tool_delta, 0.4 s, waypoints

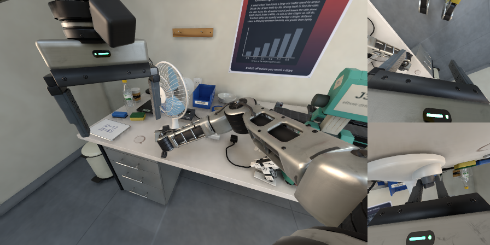R -94 432 557, -13 43 89, -99 0 -15, 31. L -108 124 193, 0 100 0, -90 0 -44, 110. Camera 485, 0 56 83, 100 0 0

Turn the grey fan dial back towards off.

R499500500527500512496 L500500500
